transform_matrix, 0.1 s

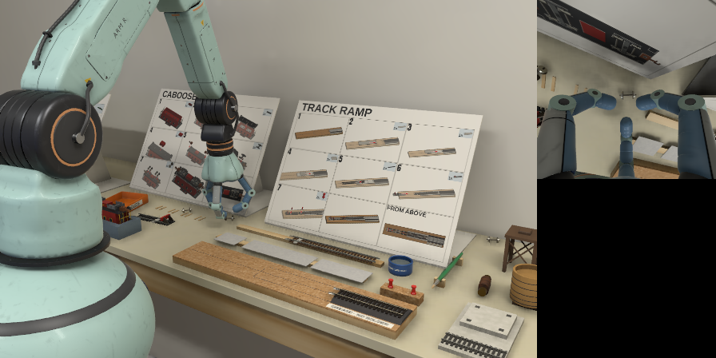R 448 79 20, 6 -1 -100, -10 -100 0, 30, tips 0 -24 131, 20 11 131, -20 11 131. Base. Camera -399 -697 451, 76 58 -29, 60 -80 -2
matrix: 0.993 -0.099 0.060 0.448 -0.098 -0.995 -0.005 0.079 0.060 -0.001 -0.998 0.020; gripper: 0.030; thumb: 0.000 -0.024 0.131; index: 0.020 0.011 0.131; middle: -0.020 0.011 0.131
base: 0.000 0.000 0.000

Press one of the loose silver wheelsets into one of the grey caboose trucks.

matrix: 0.993 -0.098 0.061 0.448 -0.098 -0.995 -0.005 0.079 0.062 -0.001 -0.998 0.010; gripper: 0.032; thumb: 0.000 -0.025 0.133; index: 0.022 0.012 0.133; middle: -0.022 0.012 0.133
